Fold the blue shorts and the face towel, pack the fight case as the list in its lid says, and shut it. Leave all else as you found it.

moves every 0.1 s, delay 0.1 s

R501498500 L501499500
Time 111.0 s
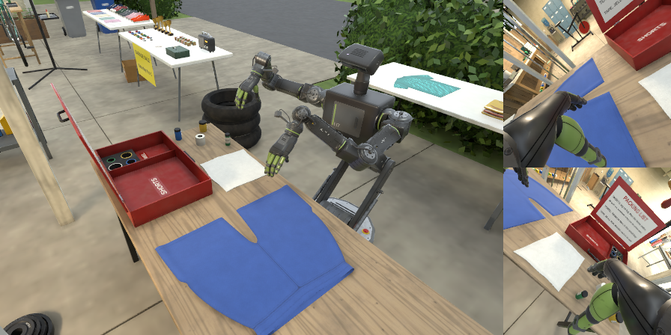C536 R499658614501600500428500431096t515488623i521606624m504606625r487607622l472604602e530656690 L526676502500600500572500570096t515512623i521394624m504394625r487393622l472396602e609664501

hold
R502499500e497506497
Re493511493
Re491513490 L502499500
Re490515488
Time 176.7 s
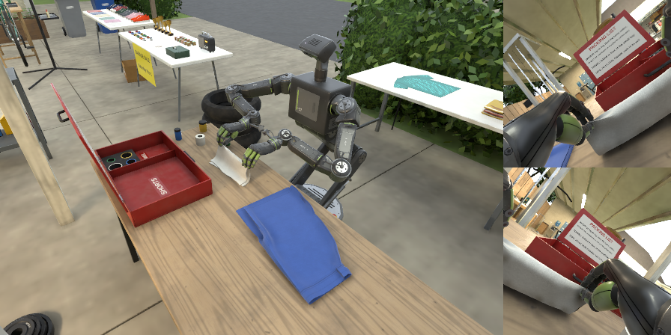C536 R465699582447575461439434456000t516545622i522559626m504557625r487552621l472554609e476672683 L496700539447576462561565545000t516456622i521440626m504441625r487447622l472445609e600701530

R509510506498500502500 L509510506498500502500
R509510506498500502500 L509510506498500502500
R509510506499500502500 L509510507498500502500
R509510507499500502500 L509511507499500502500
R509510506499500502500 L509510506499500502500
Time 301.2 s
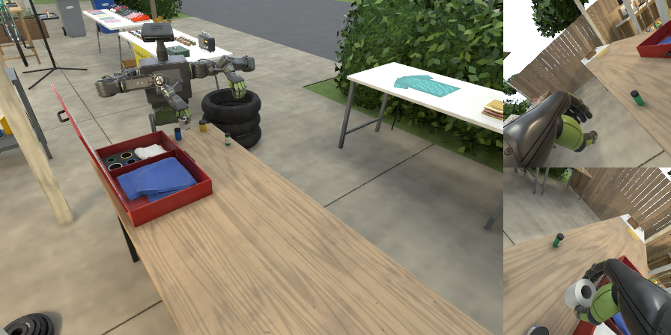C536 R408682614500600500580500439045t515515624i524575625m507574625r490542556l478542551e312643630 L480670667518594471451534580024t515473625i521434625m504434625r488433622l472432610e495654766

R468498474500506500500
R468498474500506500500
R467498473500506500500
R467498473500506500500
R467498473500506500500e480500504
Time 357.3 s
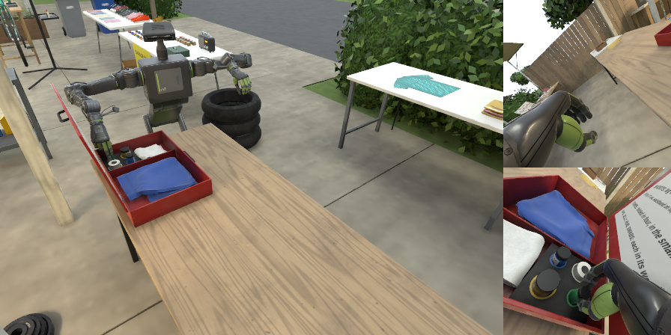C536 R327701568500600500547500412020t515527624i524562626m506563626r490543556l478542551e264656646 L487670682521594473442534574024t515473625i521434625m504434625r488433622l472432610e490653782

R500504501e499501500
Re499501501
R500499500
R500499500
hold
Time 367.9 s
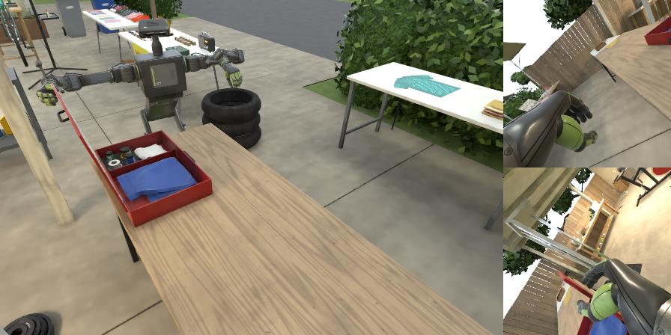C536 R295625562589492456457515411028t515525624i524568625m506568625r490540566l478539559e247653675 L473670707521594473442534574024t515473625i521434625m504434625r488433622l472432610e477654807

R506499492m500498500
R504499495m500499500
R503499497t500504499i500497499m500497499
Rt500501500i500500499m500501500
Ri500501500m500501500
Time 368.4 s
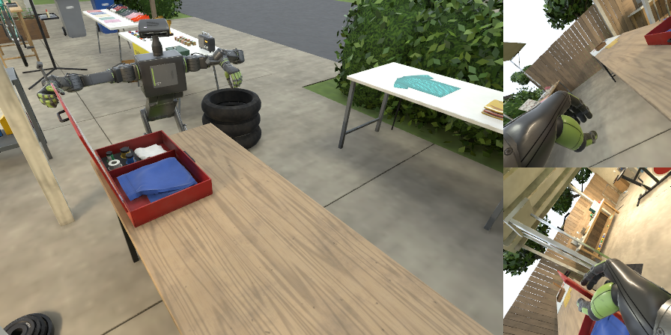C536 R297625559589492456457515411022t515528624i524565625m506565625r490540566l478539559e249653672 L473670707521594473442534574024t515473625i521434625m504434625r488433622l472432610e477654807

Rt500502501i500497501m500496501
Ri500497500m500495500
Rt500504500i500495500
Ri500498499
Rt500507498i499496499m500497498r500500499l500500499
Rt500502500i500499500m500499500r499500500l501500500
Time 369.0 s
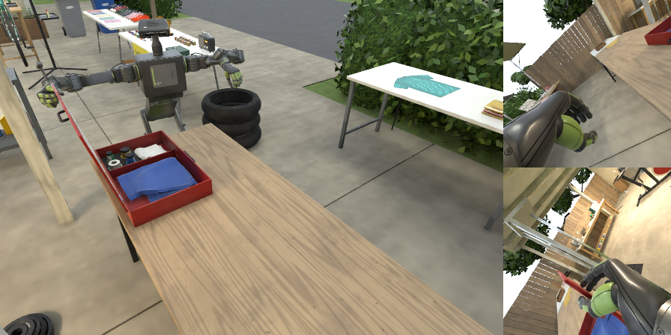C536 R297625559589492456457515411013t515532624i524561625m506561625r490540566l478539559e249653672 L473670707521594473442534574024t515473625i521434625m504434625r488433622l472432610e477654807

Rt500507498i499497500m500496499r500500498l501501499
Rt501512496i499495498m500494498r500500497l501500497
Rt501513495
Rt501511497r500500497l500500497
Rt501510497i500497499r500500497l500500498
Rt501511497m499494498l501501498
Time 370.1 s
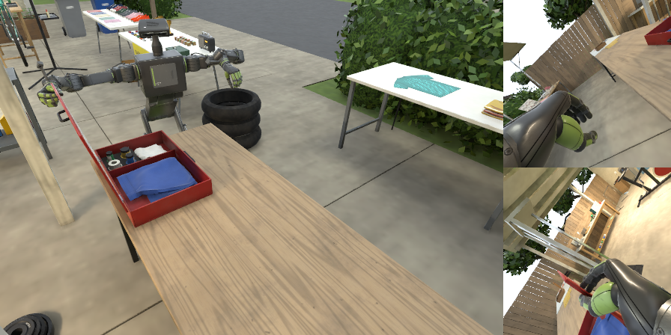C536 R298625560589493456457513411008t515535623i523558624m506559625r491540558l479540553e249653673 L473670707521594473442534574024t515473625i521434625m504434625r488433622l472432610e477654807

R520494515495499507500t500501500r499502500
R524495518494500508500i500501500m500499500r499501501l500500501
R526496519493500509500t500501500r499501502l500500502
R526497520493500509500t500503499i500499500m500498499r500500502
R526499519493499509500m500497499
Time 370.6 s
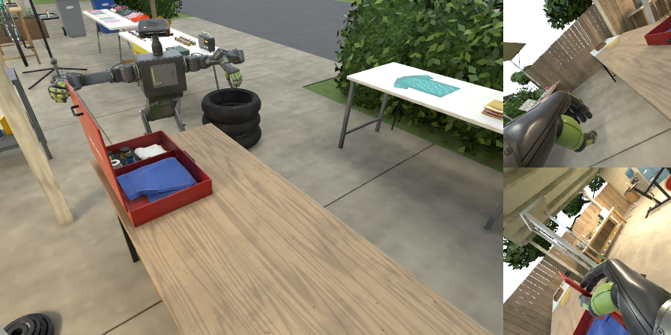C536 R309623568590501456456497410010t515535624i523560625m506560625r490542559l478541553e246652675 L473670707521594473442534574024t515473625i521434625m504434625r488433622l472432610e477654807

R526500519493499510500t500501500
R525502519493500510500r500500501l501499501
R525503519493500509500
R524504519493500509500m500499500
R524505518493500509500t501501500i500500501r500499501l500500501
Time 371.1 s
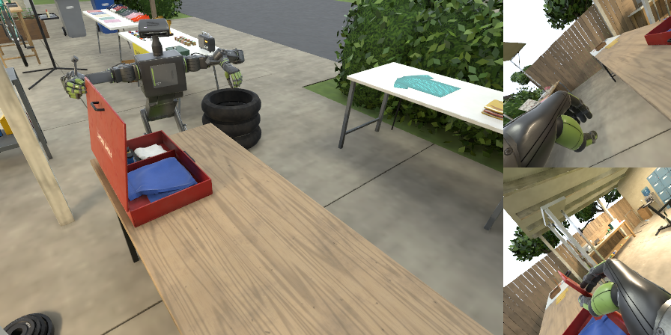C536 R322625578589511456459478412010t515534624i523559625m506559625r490542560l479540555e246654676 L473670707521594473442534574024t515473625i521434625m504434625r488433622l472432610e477654807

R524507518493499509500t501500500r500499502
R524508518493499509500i500501500l500500502
R523509517493500509500r500500502
R523511517493500509500l501499502
R522513517494500510500t500501500i500499500r500500502
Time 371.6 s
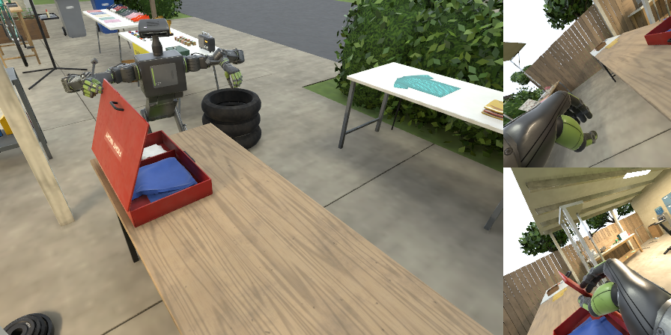C536 R335630587586520453464460416011t516533624i523560625m506559625r490541563l478540556e246655675 L473670707521594473442534574024t515473625i521434625m504434625r488433622l472432610e477654807

R522514516494500510500e504500497
R520513514494500509500l500500501e504500496
R517512512494500507500e503501497
R513510510496499506500
R508507507497499504500
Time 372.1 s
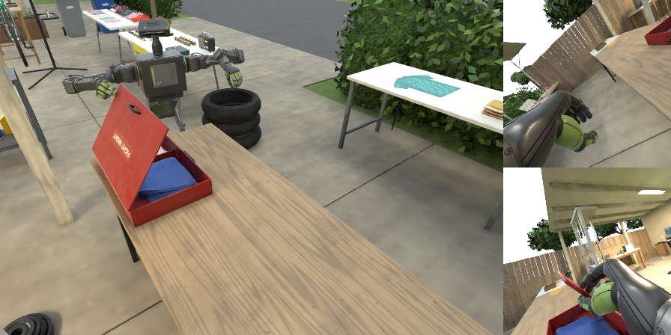C536 R345638595582528451472445421011t515533625i523559625m506558625r490541564l479539558e248656673 L473670707521594473442534574024t515473625i521434625m504434625r488433622l472432610e477654807

R505504504498500502500
hold
hold
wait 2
R499499500r500500501
hold
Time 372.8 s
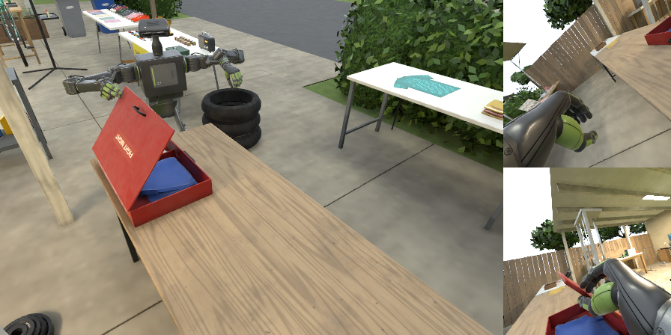C536 R347640596582530450473443422011t515532625i523559625m506558625r490541565l479539558e248656673 L473670707521594473442534574024t515473625i521434625m504434625r488433622l472432610e477654807

hold
R501502501500501502500
R503505502499501503500
R508508505497500504500
R511512508496500506500
R514515510495500507500
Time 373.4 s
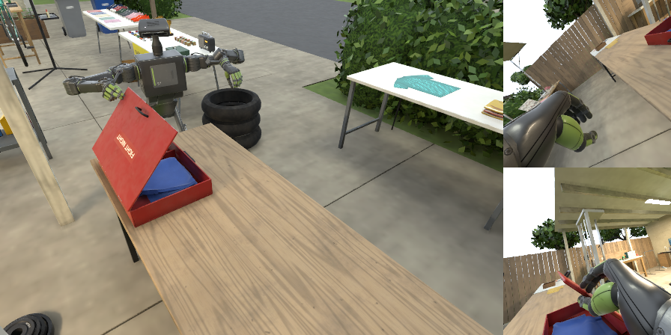C536 R350643598579533448476438425011t516533625i523559625m506558625r490541565l479539558e249657672 L473670707521594473442534574024t515473625i521434625m504434625r488433622l472432610e477654807

R516518511494500508500
R516520511494500509500
R515520511494500509500
R514521511494500509500
R514522510494500509500
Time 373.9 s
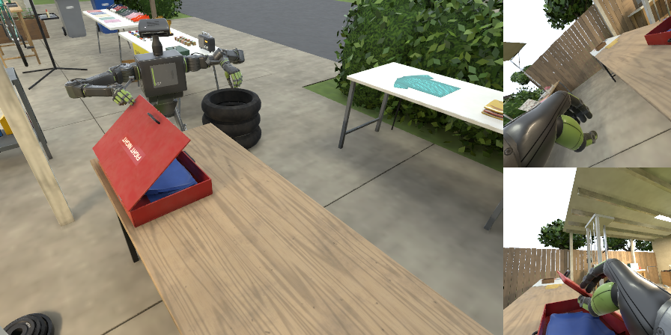C536 R358655604573539444487427433011t516533625i523559625m506558625r490541565l479539558e253660669 L473670707521594473442534574024t515473625i521434625m504434625r488433622l472432610e477654807

R513523509494500508500
R512523509494500508500e508506494
R511524509493500509500e508503494
R510523508493500509500e507507495
R509524507494499509500e507509496
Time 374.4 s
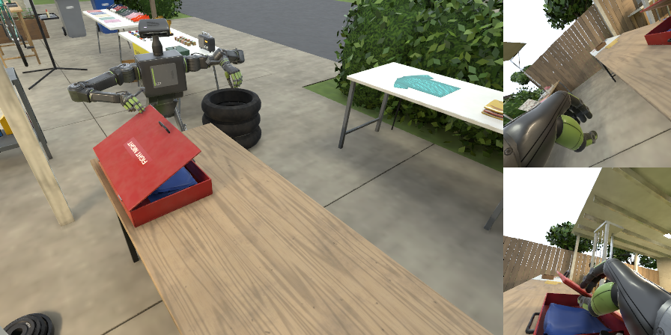C536 R364668609566543439500418442011t516532625i523559625m506558625r490541565l479539558e257664665 L474670707521594473442534574024t515473625i521434625m504434625r488433622l472432610e477654807

R509525507494499509500e508510496
R508525506494500508500e508510496
R507526505494500508500e508509496
R505525504494500508500t500501499i500502500m500503500r500500501l500500501e506508497
R504521504495500507500
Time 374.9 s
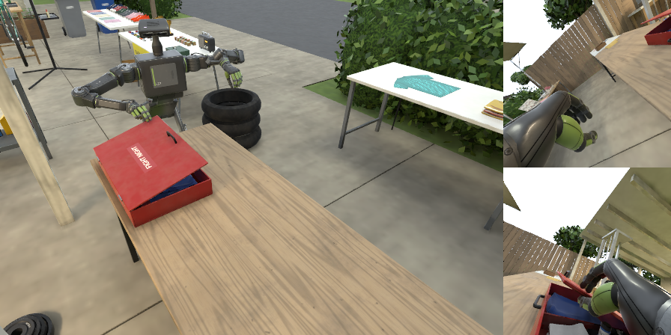C536 R368683611559546434514413452012t515532625i523559625m506558625r490541565l478539558e261669663 L473670707521594473442534574024t515473625i521434625m504434625r488433622l472432610e477654807

R503515503497500505500
Rt499502500
hold
R499498501500500500500t500503500
R499499501t500504499
R500501501499500501500
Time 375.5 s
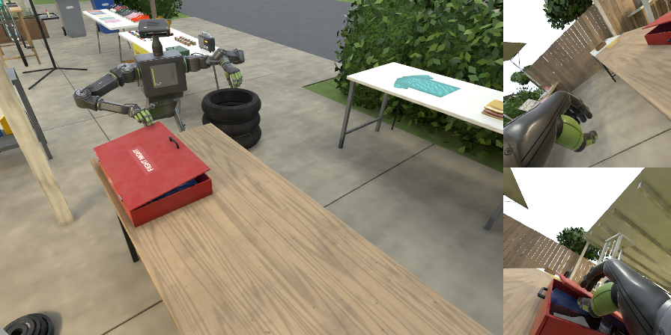C536 R369687612557547433518413455016t515530625i523561625m506561625r490541566l478539559e263671663 L474670707521594473442534574024t515473625i521434625m504434625r488433622l472432610e477654807

R500503501t500505499
R500504501499500502500
R500504501499500502500
R500505501499500502500t500504499
R500505502498500502500
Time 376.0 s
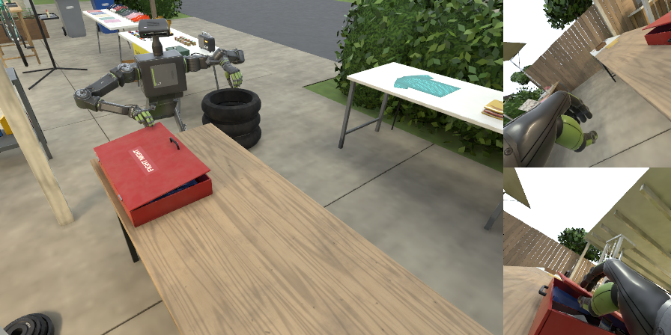C536 R370689612556547432520412456013t515533624i523561625m506561625r490541566l478539559e263672663 L473670707521594473442534574024t515473625i521434625m504434625r488433622l472432610e477654807

R499504502
R499504502499500501500
R499503503499500502500
R499502503498500502500
R499501503498500502500t501502500
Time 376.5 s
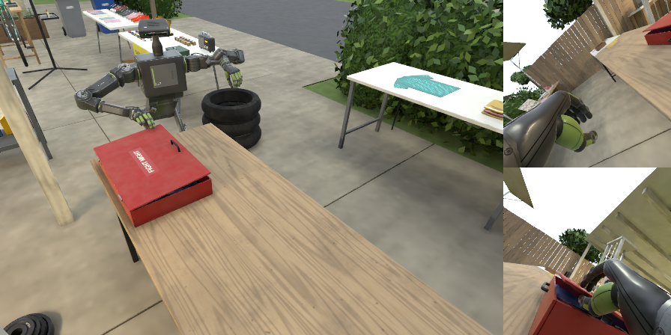C536 R370692613554547430523412459012t515534624i523561625m506561625r490541566l478539559e263673663 L474670707521594473442534574024t515473625i521434625m504434625r488433622l472432610e477654807

R499501503
R498500504
R498500503
R498500503t501502499
R498500503
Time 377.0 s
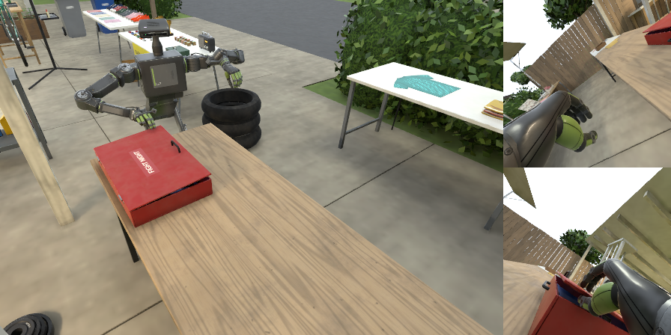C536 R369693614554547430524412460013t515533625i523561625m506561625r490541566l478539559e263674663 L474670707521594473442534574024t515473625i521434625m504434625r488433622l472432610e477654807

R498500502
R498500502t500502499
R498500502
R498500502
R498500502
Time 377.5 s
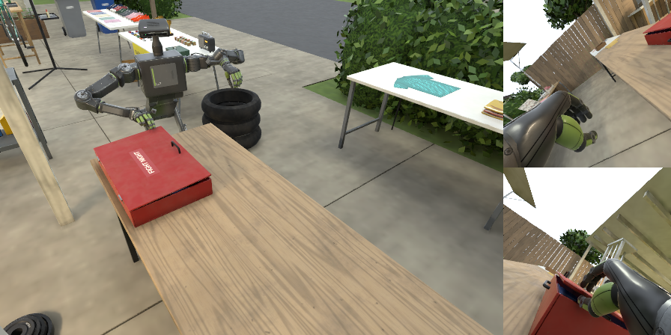C536 R368694615554547430524412460014t516532624i523561625m506561625r490541566l478539559e263674664 L474670707521594473442534574024t515473625i521434625m504434625r488433622l472432610e477654807

R498500502
R498500502
R499500502t499503500
R499500502
R499501502
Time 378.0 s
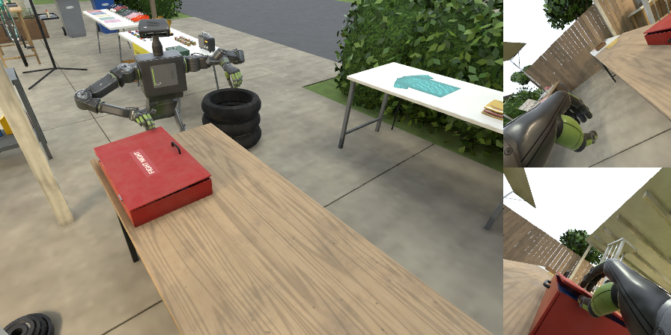C536 R368694616554547430524412460013t515533624i523561625m506561625r490541566l478539559e262674664 L473670707521594473442534574024t515473625i521434625m504434625r488433622l472432610e477654807

hold
R499500501
R498500501t499500500
Rt499499500
R499500502
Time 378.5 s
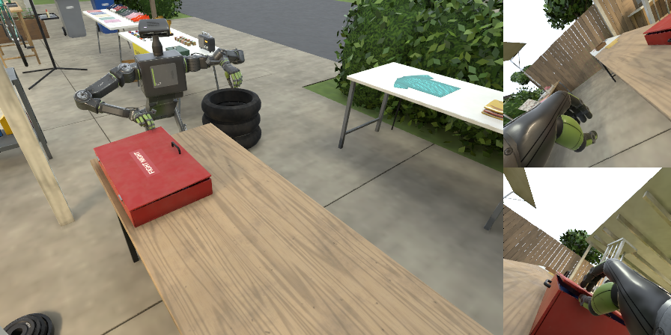C536 R367695616554547430524412460011t515535624i523561625m506561625r490541566l478539559e262674664 L474670707521594473442534574024t515473625i521434625m504434625r488433622l472432610e477654807

R499500502t499498500
R498499501
R498499501
Rt501500500
hold
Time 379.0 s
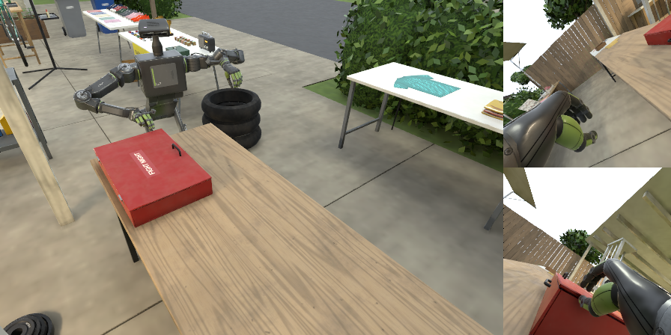C536 R367695617554547430524412460013t514533624i523561625m506561625r490541566l478539559e261674665 L473670707521594473442534574024t515473625i521434625m504434625r488433622l472432610e477654807

hold
R497499503t500494500i500506500m500506500
R494498506
R490496510
R487494513t500494500i500505500m500505500
R485492513501501502500t500484500i500515500m500515500
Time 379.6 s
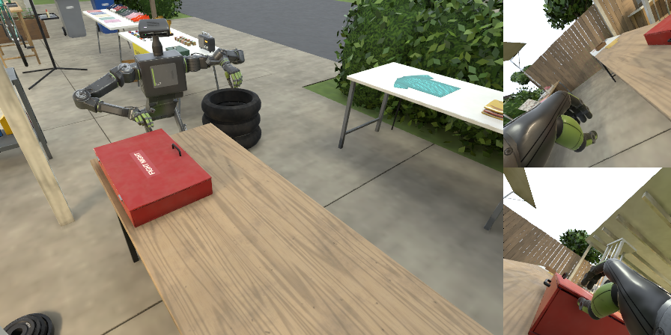C536 R364694620554547430524412460024t515528624i523567625m506567625r490541566l478539559e257673667 L474670707521594473442534574024t515473625i521434625m504434625r488433622l472432610e477654807

R484490511503503503500t500482500i500517500m500517500
R483486509504504504500
R482484506505505504500m500506500
R481482503506505504500
R480481501506505505500
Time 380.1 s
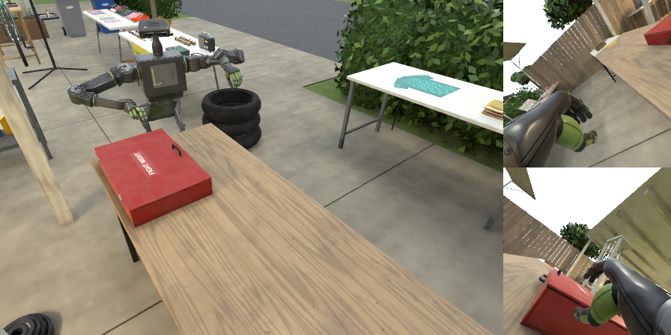C536 R356689625547553430526416453059t515510624i523584625m506584625r490541566l478539559e251668671 L473670707521594473442534574024t515473625i521434625m504434625r488433622l472432610e477654807

R479479499505504505500
R479478496505504505500
R481478493504504504500
R485480493504504503500
R489485494503503502500
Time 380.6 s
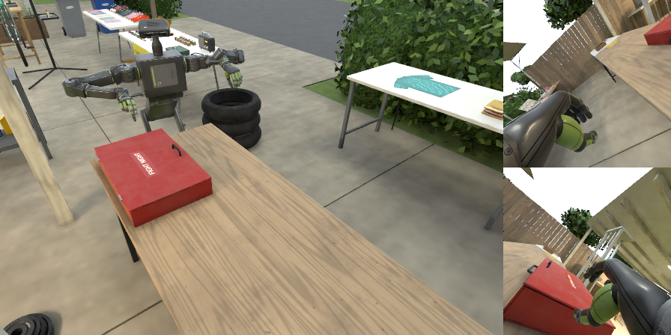C536 R344677623535564432529424443060t515509624i523584625m506584625r490541566l478539559e243659680 L473670708521594473442534574024t515473625i521434625m504434625r488433622l472432610e477654807

R493490495502502502500
R496495497
R499498499
hold
hold
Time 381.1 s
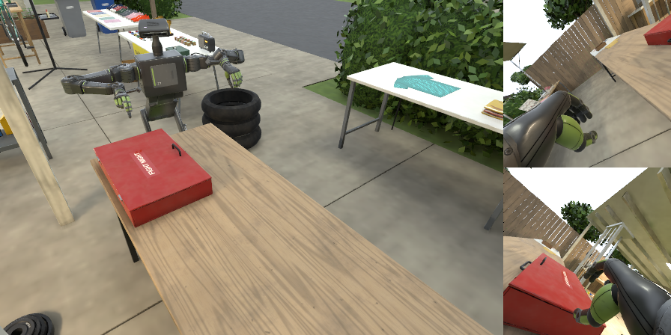C536 R341674622532567433530426440060t515509624i523584625m506584625r490541566l478539559e242658681 L473670707521594473442534574024t515473625i521434625m504434625r488433622l472432610e477654807

hold
hold
hold
R501500499
hold
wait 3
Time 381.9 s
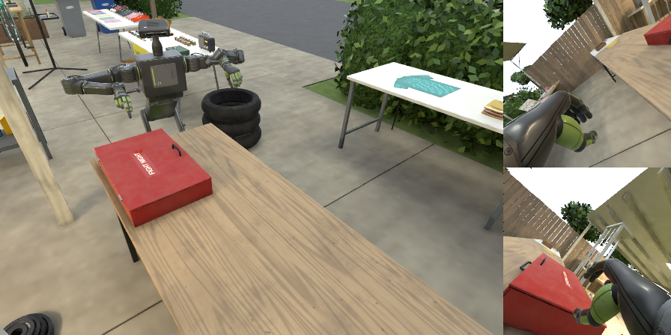C536 R341674621532567433530426440060t515509624i523584625m506584625r490541566l478539559e242658680 L473670707521594473442534574024t515473625i521434625m504434625r488433622l472432610e477654807

hold
hold
hold
hold
hold
